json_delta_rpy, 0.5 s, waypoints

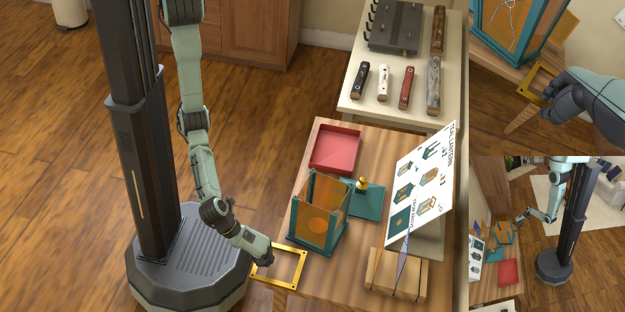R 403 -322 10, 10 3 -99, 99 -11 10, 14, tips 19 38 148, 30 71 150, 9 72 150, -13 52 67. Base. Camera 619 -1318 1517, -20 68 -71, 96 27 -1

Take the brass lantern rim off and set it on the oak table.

{"arm": {"position": {"x": -0.6, "y": 0.0, "z": 1.6}, "rotation": {"roll": 0.1, "pitch": 0.0, "yaw": 0.0}, "grip": 0.20, "thumb": {"thumb_x": -0.1, "thumb_y": -5.6, "thumb_z": 0.2}, "index": {"index_x": 0.1, "index_y": 7.2, "index_z": 0.2}, "middle": {"middle_x": 0.0, "middle_y": 7.2, "middle_z": 0.2}, "ring": {"ring_x": 0.0, "ring_y": -1.0, "ring_z": 2.0}}, "base": {"forward": 0.1, "left": 0.0, "turn_left": 0.0}}
